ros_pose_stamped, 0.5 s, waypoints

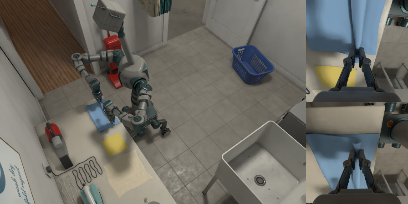R 368 -29 804, -1 -1 -100, -100 -5 1, 7. L 361 210 803, 1 -1 -100, -100 -6 -1, 7. Base. Camera 574 1180 2310, -32 -51 -80, -85 52 0
right_pose: {position: {x: 0.3677, y: -0.0287, z: 0.8037}, orientation: {x: 0.725, y: -0.689, z: -0.002, w: 0.005}}
right_gripper: {position: 0.0072}
left_pose: {position: {x: 0.3605, y: 0.2098, z: 0.8027}, orientation: {x: -0.727, y: 0.687, z: -0.005, w: 0.001}}
left_gripper: {position: 0.0074}
base: {forward: 0.0000, left: 0.0000, turn_left: 0.000}

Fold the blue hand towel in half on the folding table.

right_pose: {position: {x: 0.3413, y: -0.0299, z: 0.7913}, orientation: {x: 0.727, y: -0.686, z: 0.000, w: 0.005}}
right_gripper: {position: 0.0438}
left_pose: {position: {x: 0.3337, y: 0.2080, z: 0.7915}, orientation: {x: -0.729, y: 0.684, z: 0.015, w: -0.019}}
left_gripper: {position: 0.0433}
base: {forward: -0.0001, left: -0.0001, turn_left: 0.000}
